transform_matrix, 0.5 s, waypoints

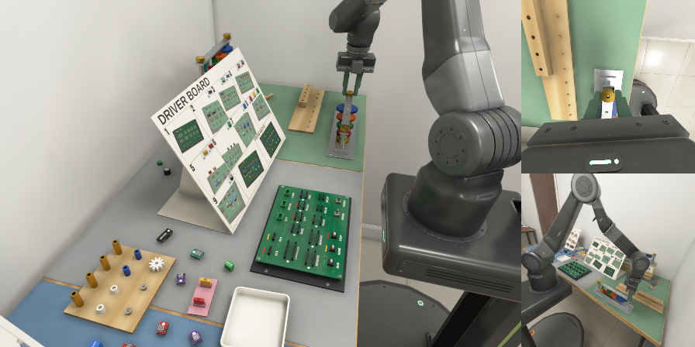R 287 -483 895, 0 0 -100, -99 -15 0, 25. Camera 305 601 1372, 20 -76 -62, -97 -26 1
matrix: 0.151 -0.988 0.001 0.287 -0.988 -0.151 -0.002 -0.483 0.002 -0.001 -1.000 0.895; gripper: 0.025

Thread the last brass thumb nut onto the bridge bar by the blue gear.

matrix: -0.774 -0.634 -0.001 0.287 -0.634 0.774 0.001 -0.483 0.000 0.002 -1.000 0.894; gripper: 0.000
